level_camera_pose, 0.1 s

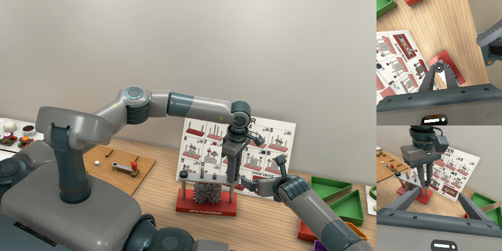R 270 941 1074, -14 54 83, 99 0 17, 128. L 184 1016 1173, 0 100 0, -52 0 -85, 28. Base. Camera 1169, 1 57 82, 100 -2 0
R568735518486554583599500517128 L546754543500600500448500415028 B500500500

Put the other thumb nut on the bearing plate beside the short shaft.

R568735519 L546755543500600500445500417000
